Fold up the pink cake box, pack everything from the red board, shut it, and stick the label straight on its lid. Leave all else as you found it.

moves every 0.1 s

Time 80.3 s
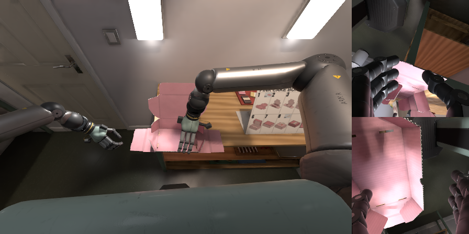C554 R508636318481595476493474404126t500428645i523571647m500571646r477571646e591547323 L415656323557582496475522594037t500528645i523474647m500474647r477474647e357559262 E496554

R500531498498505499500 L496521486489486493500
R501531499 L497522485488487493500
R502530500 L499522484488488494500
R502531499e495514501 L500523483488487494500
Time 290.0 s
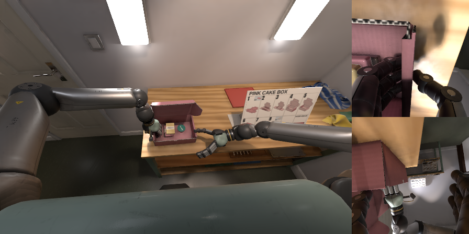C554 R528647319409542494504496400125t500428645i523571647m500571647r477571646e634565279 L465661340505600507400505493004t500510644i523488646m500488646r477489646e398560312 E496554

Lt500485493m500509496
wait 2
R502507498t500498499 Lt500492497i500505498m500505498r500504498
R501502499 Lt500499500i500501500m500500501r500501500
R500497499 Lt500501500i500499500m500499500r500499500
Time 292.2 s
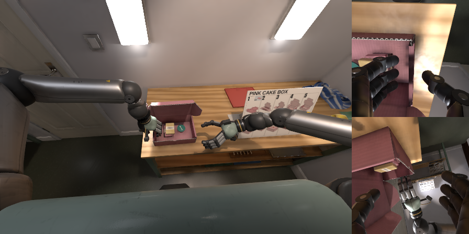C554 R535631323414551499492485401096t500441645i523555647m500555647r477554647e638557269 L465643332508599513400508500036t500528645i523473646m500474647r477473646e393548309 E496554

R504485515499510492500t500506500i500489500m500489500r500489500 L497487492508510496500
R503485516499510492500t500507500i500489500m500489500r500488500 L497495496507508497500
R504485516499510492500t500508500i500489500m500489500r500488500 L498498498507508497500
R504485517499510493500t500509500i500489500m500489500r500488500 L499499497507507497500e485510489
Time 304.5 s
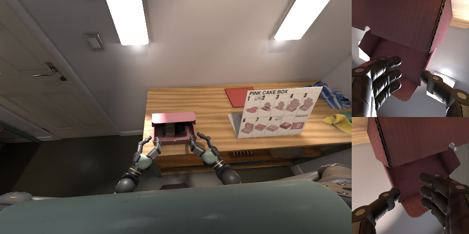C554 R524639320444499583418489444029t500476645i523522647m500522647r477523647e623600267 L468640317541498591409513540029t500525644i523477646m500478646r477478646e375608247 E496554

R504486470501488497500r500499500e523471485 L470497497498508503500e469462493
R500486482500487496500 L471497511497509505500
R496487490500488497500 L479497518496508506500
R496487493500489497500 L484497520496507506500
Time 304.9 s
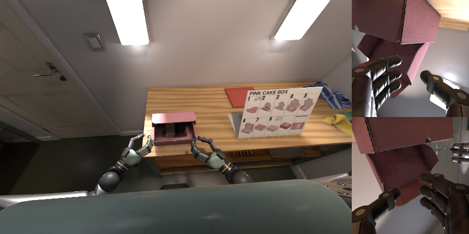C554 R524634313432502573427492432029t500476645i523522647m500522647r477522647e632588262 L458639320550505587413509549029t500525644i523477646m500478646r477478646e364593246 E496554

R496486493500489497500 L484496521495508507500
R495485493500489498500 L480495527493508509500
R493484495500489498500 L477495534491509512500
R493484496500489498500 L482499535491511514500
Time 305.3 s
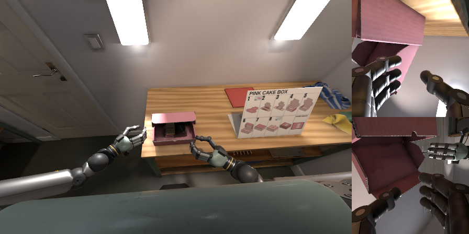C554 R521628310421505561439495421029t500476645i523522647m500522647r477522647e637577262 L450638332558520579419503559029t500525644i523477646m500478646r477478646e357577247 E496554

R492483497500489499500 L490502533491512514500
R492483500499490499500 L497504530491512513500
R491483502499490498500 L502504528491513512500
R490484502500489498500 L505504528491513511500
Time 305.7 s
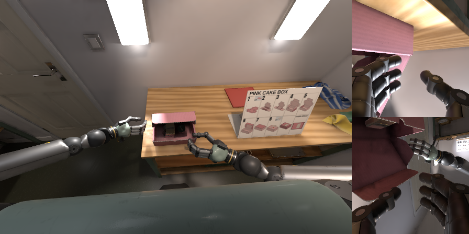C554 R516620310412507547453495412029t500476645i523522647m500522647r477522647e639569261 L448641348566543561433497574029t500525644i523477646m500478646r477478646e356570253 E496554

R490485502500489498500 L506502527491513511500
R490485505499490497500 L508499526490512512500e511494539
R491484507499491496500 L509497525489511512500
R491484508500491495500 L508496525489511512500
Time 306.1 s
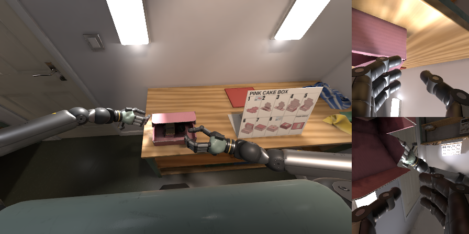C554 R512613312406512533466496406029t500476645i523522647m500522647r477522647e640565262 L451641359567562542448499585029t500525644i523477646m500478646r477478646e361569269 E496554

R492485508500491495500 L507497524489510512500
R494485509500492494500 L508499524489508513500
R495485511500494492500 L510500524489507515500
R496486512500495492500 L513501522490507515500
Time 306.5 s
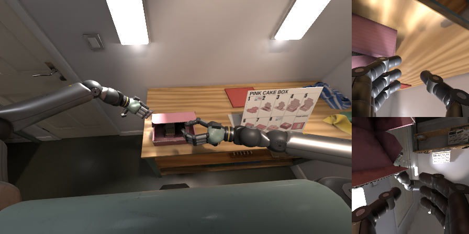C554 R509607317405522523476499403029t500476645i523522647m500522647r477522647e640562265 L455641369557579523458504591029t500525644i523477646m500478646r477478646e372565289 E496554

R497486512500494492500 L516502521491507515500
R497488511500495491500 L519507518492507516500
R497489510500496491500 L523509516493508517500
R497491509500496491500 L526513513495509517500
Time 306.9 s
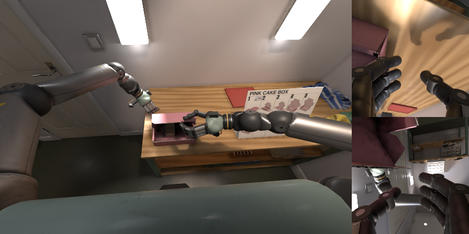C554 R508603321407534517483502401029t500476645i523522647m500522647r477522647e638560269 L463645377539592507468506594029t500525644i523477646m500478646r477478646e394559309 E496554

R497491509500496490500 L528514510497509516500
R496490510501495486500 L531513508498510516500
R496490512501495483500e486489534 L532511506499510516500e576490520
R495491512501495481500 L530506504501508513500
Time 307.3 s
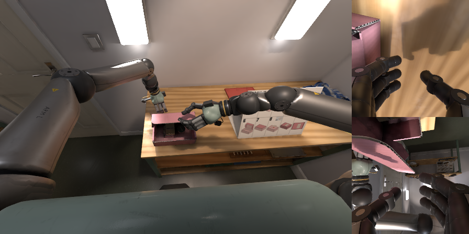C554 R507600327416553511491506401029t500476645i523522647m500522647r477522647e634557279 L476651381517599500481503598029t500525644i523477646m500478646r477478646e423555320 E496554

R495492511501496480500 L524502502501506510500
R493493510501497480500 L521501499501506509500
R493493510502497480500 L521503498501506508500
R494495508503498480500 L519513498501505507500
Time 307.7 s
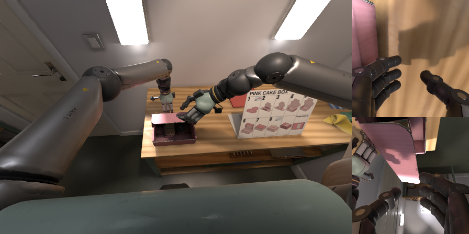C554 R505598331434574508498510400029t500476645i523522647m500522647r477522647e624550297 L485652381504600500489501599029t500525644i523477646m500478646r477478646e444554321 E496554

R493496507503498480500e463474539 L516524496501504506500
R491496507504498480500e459466536 L510528496
R491496506504499480500e455465532 L502524497
R490495506505500481500e455464526 L498513498
